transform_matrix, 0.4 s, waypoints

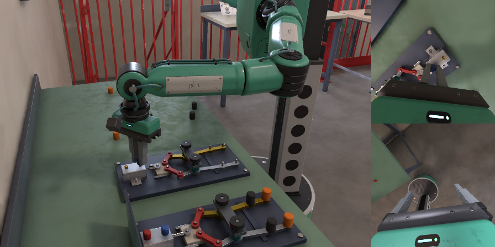R 456 -321 1144, -1 0 -100, -9 -100 0, 110. L 548 685 926, 0 0 -100, 81 -59 0, 14. Base. Camera 471 1393 1397, -5 -88 -47, -100 6 0
right matrix: 0.996 -0.090 -0.006 0.456 -0.090 -0.996 0.001 -0.321 -0.006 -0.001 -1.000 1.144; gripper: 0.110
left matrix: 0.589 0.808 -0.004 0.548 0.808 -0.589 -0.005 0.685 -0.006 -0.001 -1.000 0.926; gripper: 0.014
base: 0.000 0.000 0.000

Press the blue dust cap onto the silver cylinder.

right matrix: 0.996 -0.090 -0.005 0.456 -0.090 -0.996 0.003 -0.321 -0.005 -0.002 -1.000 1.144
left matrix: 0.589 0.808 -0.003 0.547 0.808 -0.589 -0.005 0.685 -0.006 0.000 -1.000 0.921; gripper: 0.000
